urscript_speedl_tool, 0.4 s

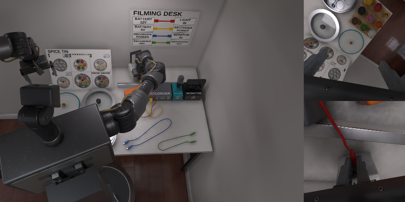R 5 1332 963, -7 98 17, -92 0 -40, 11. L -466 906 629, 0 100 0, -91 0 -42, 110. Base. Camera 1381, 7 87 50, 100 -8 0

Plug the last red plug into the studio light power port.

speedl(in_tool([0.003, 0.000, -0.003, -0.01, 0.00, 0.00]), a=5) # right
rq_move(205) # right
speedl(in_tool([0.000, 0.000, 0.000, 0.00, 0.00, 0.00]), a=5) # left
rq_move(0) # left
set_base([0.000, 0.000, 0.002])
